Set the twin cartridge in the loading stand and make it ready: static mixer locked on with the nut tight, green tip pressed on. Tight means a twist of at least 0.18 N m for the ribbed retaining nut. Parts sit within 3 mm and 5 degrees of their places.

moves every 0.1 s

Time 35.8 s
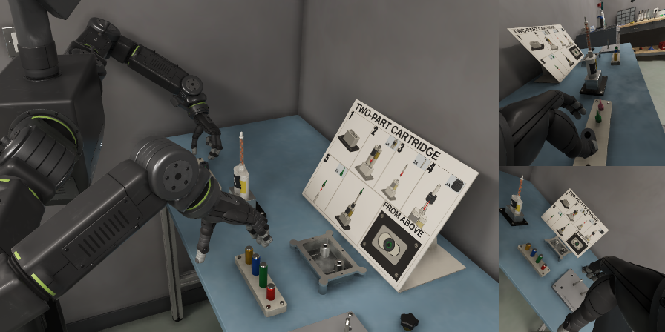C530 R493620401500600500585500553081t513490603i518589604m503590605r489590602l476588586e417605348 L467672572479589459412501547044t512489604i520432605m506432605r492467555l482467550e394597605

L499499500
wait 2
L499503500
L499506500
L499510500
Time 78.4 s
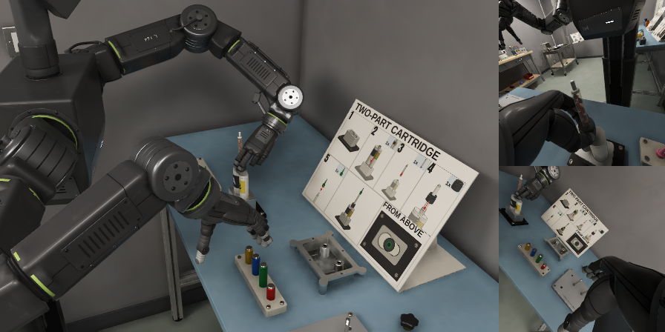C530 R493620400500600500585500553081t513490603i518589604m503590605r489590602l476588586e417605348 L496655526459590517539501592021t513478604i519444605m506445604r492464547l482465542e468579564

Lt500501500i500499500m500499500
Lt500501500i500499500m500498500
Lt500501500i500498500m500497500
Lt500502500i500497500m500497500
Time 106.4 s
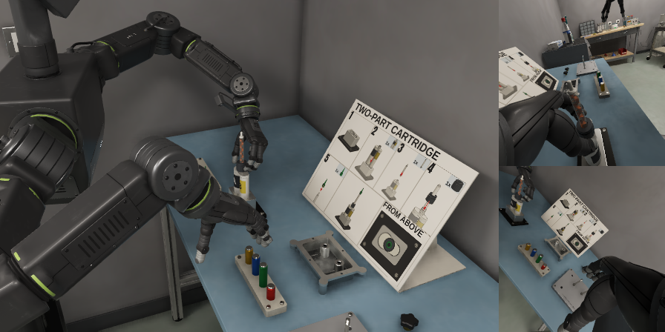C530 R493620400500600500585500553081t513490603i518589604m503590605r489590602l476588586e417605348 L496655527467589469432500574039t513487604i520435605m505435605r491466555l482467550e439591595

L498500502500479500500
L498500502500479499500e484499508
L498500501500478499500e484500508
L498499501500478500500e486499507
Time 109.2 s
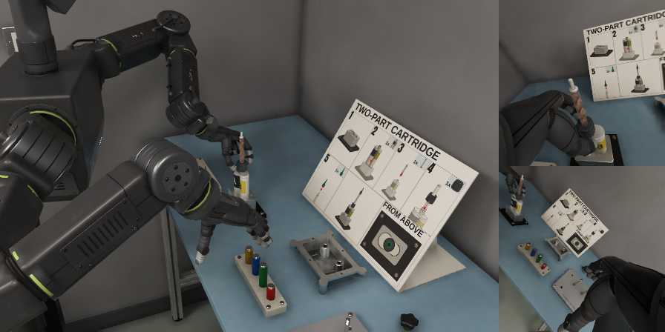C530 R493620400500600500585500553081t513490603i518589604m503590605r489590602l476588586e417604348 L495655527533589469431500427039t513487604i520435605m505435605r491466555l482467550e447589591

hold
hold
Lt500499500i500501500
L499499500t500494500i500503500m500503500
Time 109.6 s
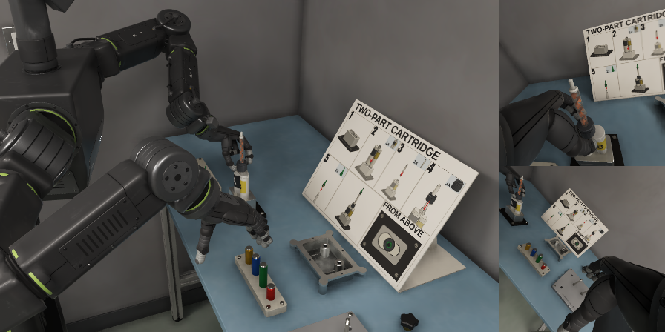C530 R493620400500600500585500553081t513490603i518589604m503590605r489590602l476588586e416604348 L495655527533589470431500427039t513486604i520435605m505435605r491466555l482467550e447588590

Lt500498500i500502500m500502500
Lt500496500i500502500
Lt501490498i500506499m500505499r500500498l500500499
Lt500498500i500502500m500501500r500501500l500500501
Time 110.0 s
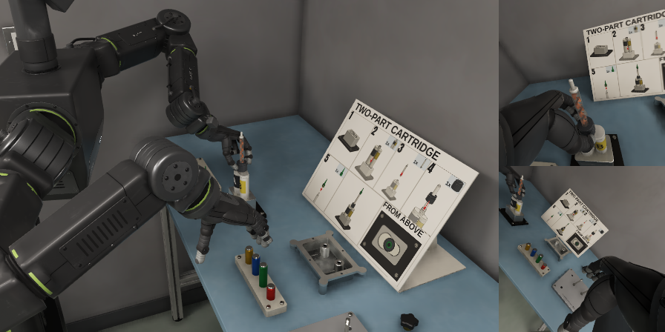C530 R493620400500600500585500553081t513490603i518589604m503590605r489590602l476588586e416604348 L495655527533589469431500427027t513479604i520440605m505439605r491466554l482467549e447588590

Lt500494499i500504499m500504499r500500499l500500499
Lt500490498i500505499m500505499r500500498l500500498
Lt501484496i499508498m500508498l501500498
L499499501r500500498l501499498
Lt501489497i499508499m500506499r500500498l501499498
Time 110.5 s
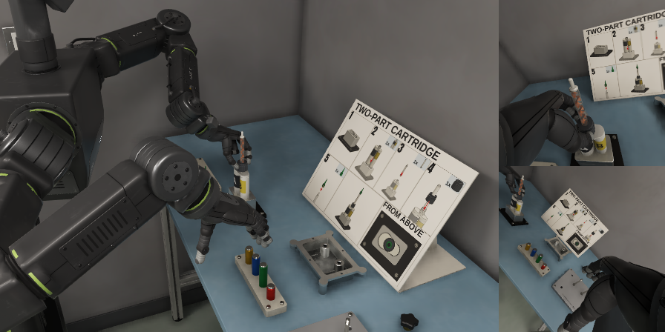C530 R493620400500600500585500553081t513490603i518589604m503590605r489590602l476588586e416604348 L495655527533589469431500427021t513476604i519442605m505442604r492466552l483467547e447588590

Lt501492498i500506499m500504499r500500498
Lr500500498l500500498
Lt501491498r500500498l500500498
Lt501489498i499507499m500505499r500500498
hold
L499500501500503499500
L500500501500510500500t502489497r500499499l500499499
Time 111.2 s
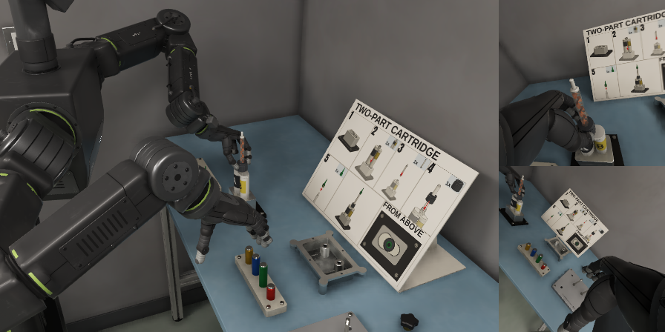C530 R493620400500600500585500553081t513490603i518589604m503590605r489590602l476588586e416604348 L495655527533589469431501428021t513477604i520443605m505443605r492466549l482466544e446588591

L500501502500517500500
L500501502500521500500
L500501502500523500500
L500500501500523500500t500487496i499507498r500499499
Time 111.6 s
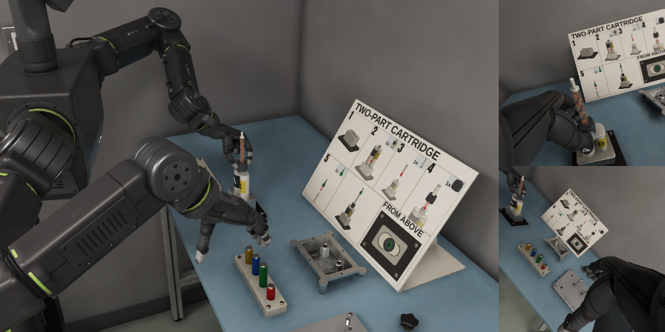C530 R493620400500600500585500553081t513490603i518589604m503590605r489590602l476588586e416604348 L495655527525590463416501446021t514477604i520443605m505444605r492465548l482465543e439588596

L501500501500523500500t500485495i499508498m500505498
L501500500499523500500t500483495i499509498m500506498
L501500501499523500500r500499499
L500501500499523500500t500485495i499508498l500500499
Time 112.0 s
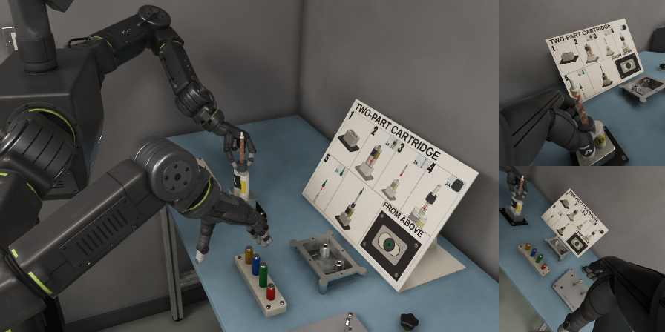C530 R493620400500600500585500553081t513490603i518589604m503590605r489590602l476588586e416604348 L495655527513590457404500471021t514477604i520443605m505444605r492464547l482465543e432587599

L500501500500522500500t500484495i499509498
L501500500500522500500t500485495
L501500500500523500500t500484495
L501500499499523500500
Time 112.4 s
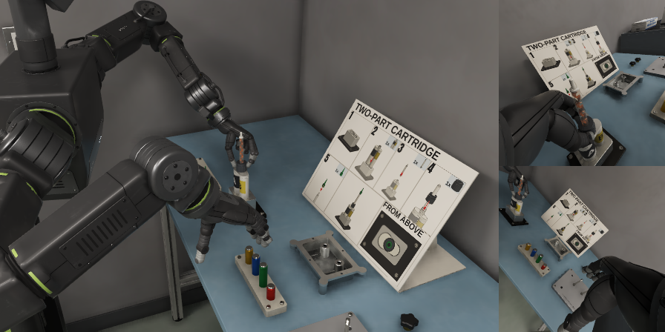C530 R493620400500600500585500553081t513490603i518589604m503590605r489590602l476588586e416604348 L495655528501590455400500499020t513477604i520443605m505444605r492464547l482465542e430584600

L500501499500522500500
L500501499500522500500
L501500500500522500500
L502500499500522500500
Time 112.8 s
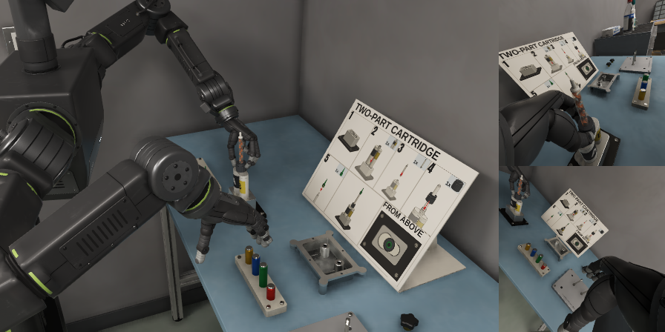C530 R493620400500600500585500553081t513490603i518589604m503590605r489590602l476588586e416604348 L495655527488589457404500526020t513476604i520443605m505444605r492464547l482465542e433577597

L501501499500523500500
L499501498499523500500
L499501498499524500500
L499501498499523500500
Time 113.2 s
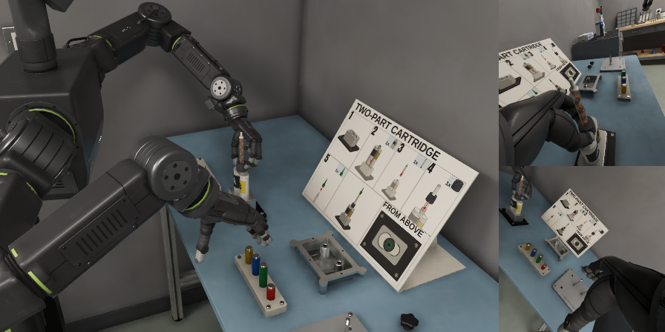C530 R493620401500600500585500553081t513490603i518589604m503590605r489590602l476588586e416604348 L496655528478590462414501551020t513477604i520443605m505444604r492464547l482465542e433586598

L499501498500523501500
L499501497500523501500
L498500497500524501500
L498501497499524501500
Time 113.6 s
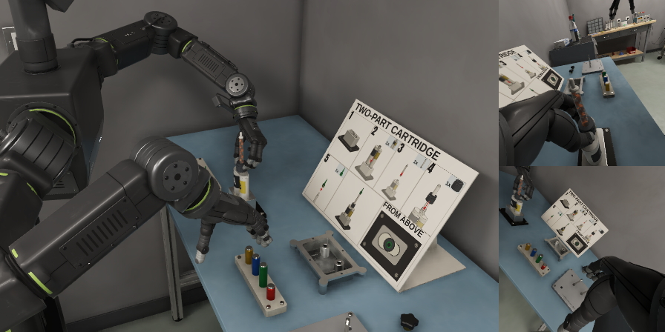C530 R493620400500600500585500553081t513490603i518589604m503590605r489590602l476588586e416604348 L496655527468590469432501573020t513477604i520443605m505444604r492464547l482465542e438591596

L498501497499523501500
L498501497500523500500
L498500497500523500500
L498500497500524501500
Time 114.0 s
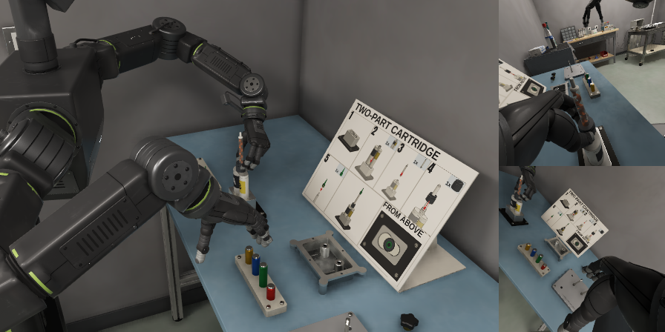C530 R493620400500600500585500553081t513490603i518589604m503590605r489590602l476588586e416604348 L496655527461590479454501589020t513477604i520443605m505444604r492464547l482465542e444594593

L498501497500524501500
L498501497500523501500
L497500498501523500500
L497500498501523501500
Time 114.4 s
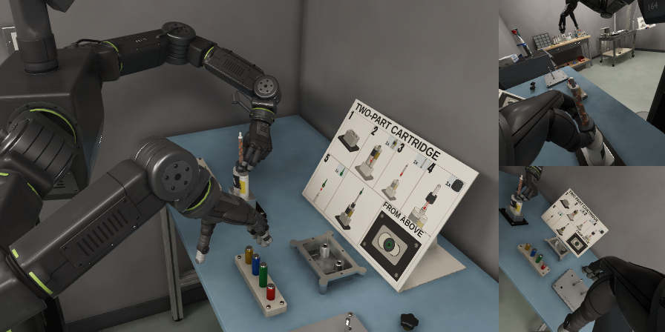C530 R493620400500600500585500553081t513490603i518589604m503590605r489590602l476588586e416604348 L496655527457590490481501598020t513477604i520443605m505444604r492464547l482465542e451596587

L497500498501524501500
L497501497500524501500
L497501497500524501500
L496500497500523501500
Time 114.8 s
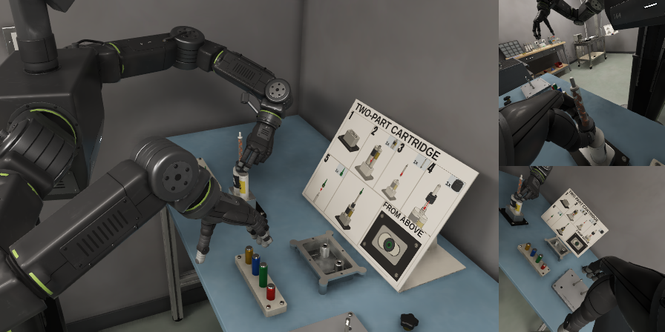C530 R493620400500600500585500553081t513490603i518589604m503590605r489590602l476588586e416604348 L496655526456590503509501600020t513477604i520443606m505444604r492464547l482465542e458597581

L496500497501523501500
L496500498501523500500
L496500499501520500500
hold
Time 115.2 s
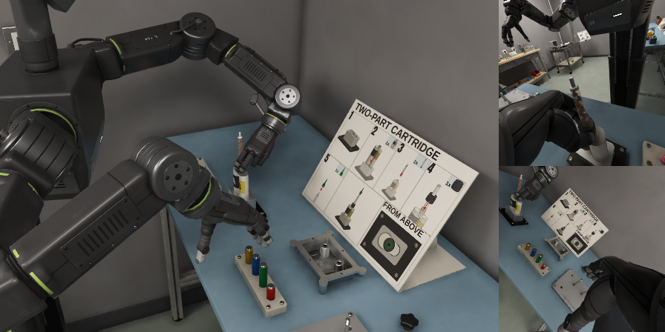C530 R493620400500600500585500553081t513490603i518589604m503590605r489590602l476588586e416604348 L496656526458590515535501594020t513477604i520444605m505445604r492464547l482465542e466585569

hold
Lt502482495m500504499
hold
hold
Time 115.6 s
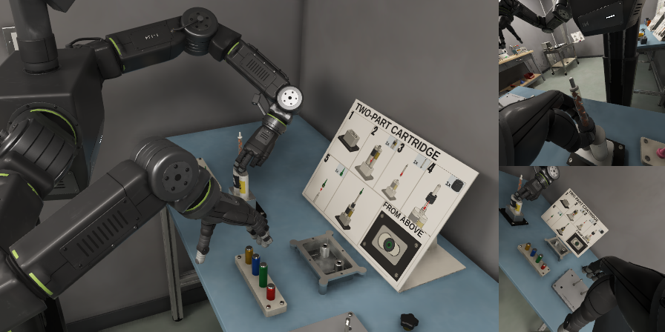C530 R493620400500600500585500553081t513490603i518589604m503590605r489590602l476588586e416604348 L496655526459590517539501592020t513477604i520444605m505444605r492464547l482465542e467582566

L499500501500500500500
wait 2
L498500500t502484495i498510497m500506498
Lt501489497i499506498m500504499
Lt500497500i500502500m500501500
Lt500501500i500499500m500499500
Lt500501500i500498500m500498500
Lt500501500i500498500m500497500
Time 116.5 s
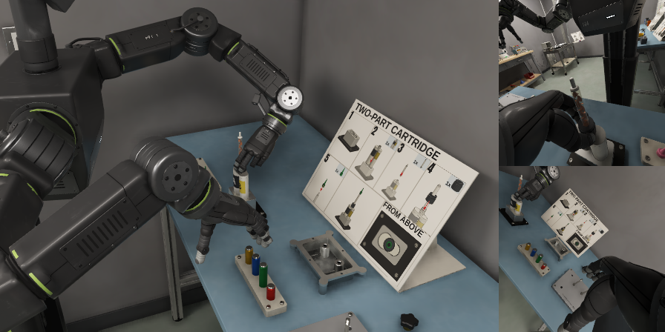C530 R493620400500600500585500553081t513490603i518589604m503590605r489590602l476588586e416604348 L496655526459590517539501592024t513479605i520441606m505443605r492464547l482465542e467582566

Lt500502500i500497500m500497500
Lt500507500i500494500m500493500r500500501l500500501
Lt500508500i500494500r500502505l500501502
Lt500506500r500501504l500502505
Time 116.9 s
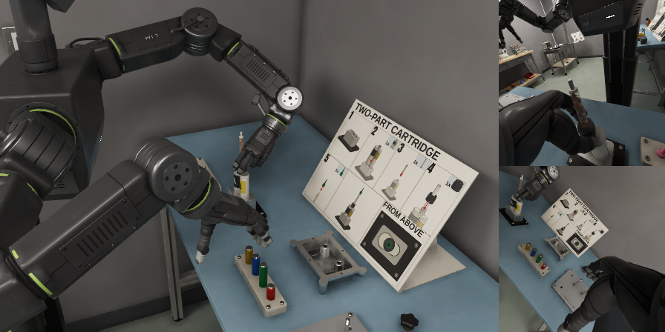C530 R493620400500600500585500553081t513490603i518589604m503590605r489590602l476588586e416604348 L496656526459590517539501592037t513486605i520435606m505436605r492465549l482466544e468582566

Lr500502504l500501503
Lr500501504
Lr500501504l501500501
L498499501500498500500l501501504
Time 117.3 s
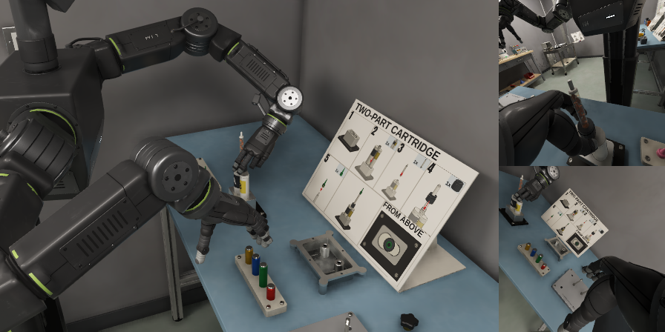C530 R493620400500600500585500553081t513490603i518589604m503590605r489590602l476588586e416604348 L496656526459590517539501592040t513487605i520434606m505435605r492467554l482467547e467582566

L498500501500492501500
L498500501500485501500l500500502e491507517
L498500502500481500500e487510523
L498500503500479500500e483511526
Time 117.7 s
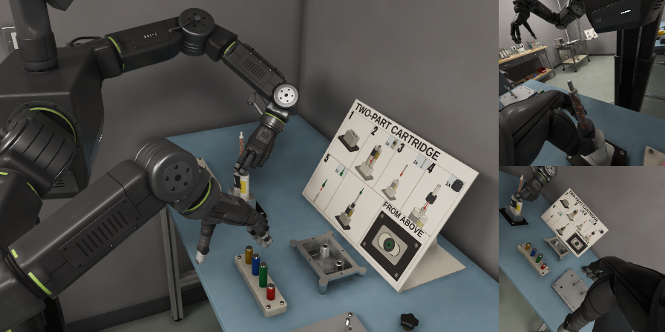C530 R493620400500600500585500553081t513490603i518589604m503590605r489590602l476588586e416603348 L496656526456589510522500598040t513487605i520434606m505435605r492466555l482467550e465584571

L499500503500478500500
L499499502500478500500e482510524
L500499502499478500500
L499499502499479500500e480512524
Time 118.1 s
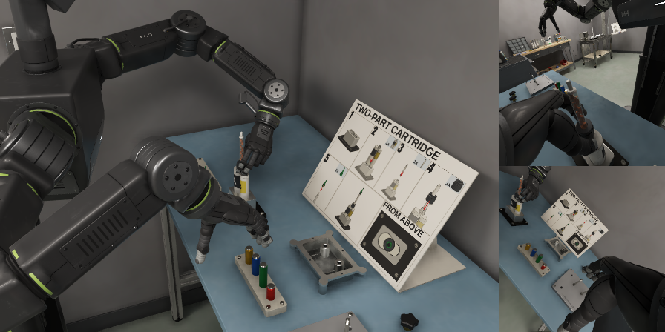C530 R493620400500600500585500553081t513490603i518589604m503590605r489590602l476588586e416604348 L496656526455589497495500600040t513487605i520434606m505435605r492466555l482467550e458587580

Re501499500 L499500503499479499500
L498500503500478499500
L498500502500478500500e478510519
Re502500500 L499498501500478500500
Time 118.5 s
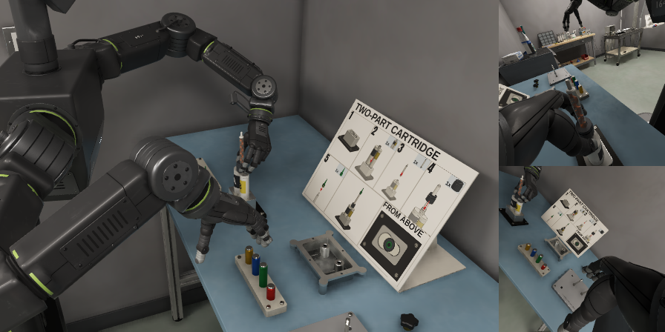C530 R493620400500600500585500553081t513490603i518589604m503590605r489590602l476588586e416604348 L496656527457589486469500595040t513487605i520434606m505435605r492466555l482467550e451590588

L499499502499479500500e480506516
L499499502499479500500
L498500502500479500500
L498499502500478500500
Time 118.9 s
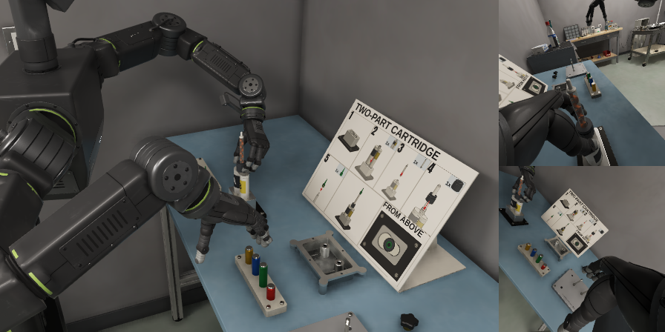C530 R493620400500600500585500553081t513490603i518589604m503590605r489590602l476588586e416604348 L496656527462589475445500584040t513487605i520434606m505435605r492466555l482467550e444591593

L498499502500478500500
L498500502500479500500e481500511
L498500502500479499500
L498500501500479499500
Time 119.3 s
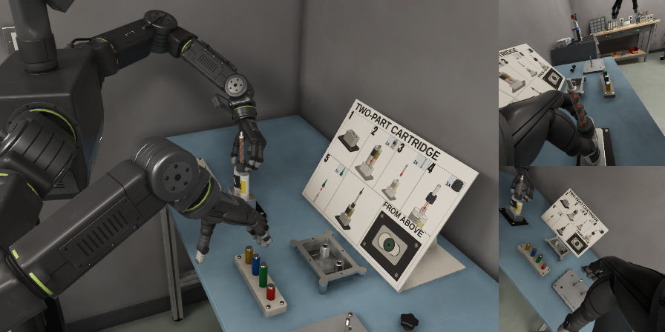C530 R493620400500600500585500553081t513490603i518589604m503590605r489590602l476588586e416604348 L496656527471589466425500566040t513487605i520434606m505435605r492466555l482467550e437590597

L498499501500478500500
L498499501500478500500e487494506
L498499501500479500500
L497500501500479500500e489496504
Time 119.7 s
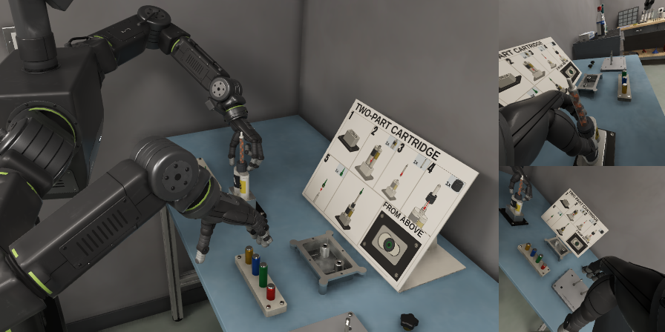C530 R493620400500600500585500553081t513490603i518589604m503590605r489590602l476588586e416603348 L496656527480590460410500544040t513487605i520434606m505435605r492466555l482467550e432588599

Re501500500 L497499500500479500500e490498504
L497499500499479500500
L498498500499479500500e488512506
L497500500500478500500
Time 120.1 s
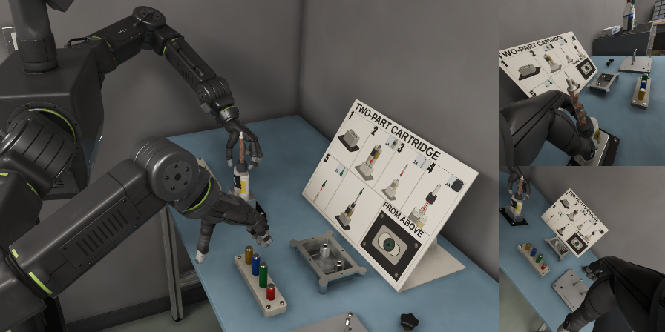C530 R493620400500600500585500553081t513490603i518589604m503590605r489590602l476588586e416604348 L495656527491589456402500520040t513487605i520434606m505435605r492466555l482467550e428588601

L498500501500477499500
L499499501500477499500
L499499501500478499500
L498499500500478499500
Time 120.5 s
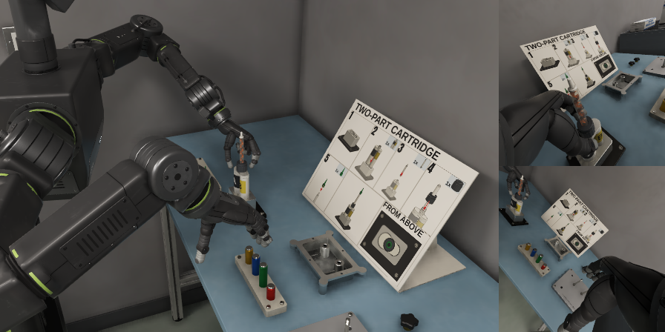C530 R493620400500600500585500553081t513490603i518589604m503590605r489590602l476588586e417604348 L495656527503589455400500493040t513487605i520434606m505435605r492466555l482467550e426594602

L498500500500478500500
L498500500500478500500
L498499500500479500500
L498499499500479499500
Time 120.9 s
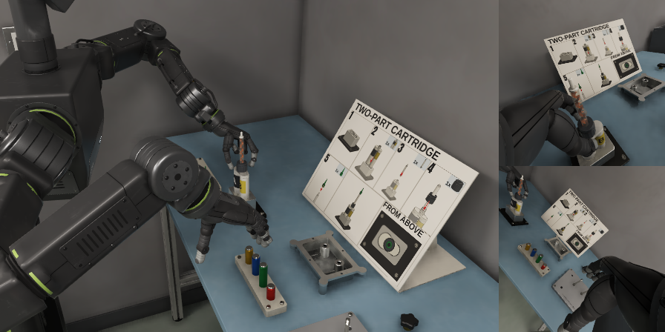C530 R493620400500600500585500553081t513490603i518589604m503590605r489590602l476588586e417604348 L495656527515589458406500467040t513487605i520434606m505435605r492466555l482467550e428597601

L497499499500479499500
L498499499500478499500
L498500499500478500500e522504489
Re500499500 L498500499500479500500
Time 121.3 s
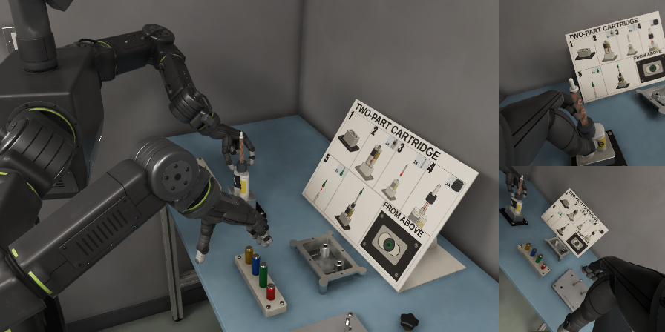C530 R493620400500600500585500553081t513490603i518589604m503590605r489590602l476588586e416603348 L495655527526589463418501443040t513487605i520434606m505435605r492466555l482467550e434600598

L497501497500480500500e530494485
L497501496500482500500e541464477
Re502500500 L499499500501487500500e536454478
hold
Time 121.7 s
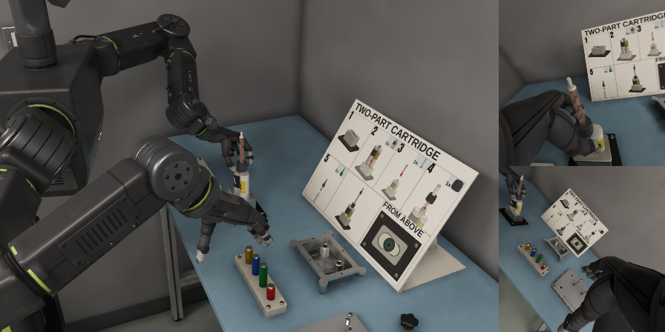C530 R493620400500600500585500553081t513490603i518589604m503590605r489590602l476588586e416602348 L495656526533589469431501428040t513487605i520434606m505435605r492466555l482467550e446592592

hold
L498498502
hold
Lt500497500i500503500m500502501
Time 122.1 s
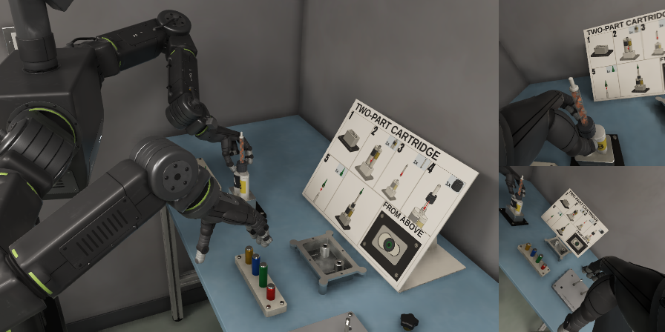C530 R493620400500600500585500553081t513490603i518589604m503590605r489590602l476588586e416604348 L495656527533589470431501427040t513487605i520434606m505435605r492466555l482467550e447589590

Lt500496500m500501500
Lt500490499i500505499m500504499r500500499l500500499
Lt500499500i500502500m500501500r500500501l500500501
Lt500494499i500504499m500504499r499500500l500500499
Lt499500500i500501500m500501500r500500501l500500501
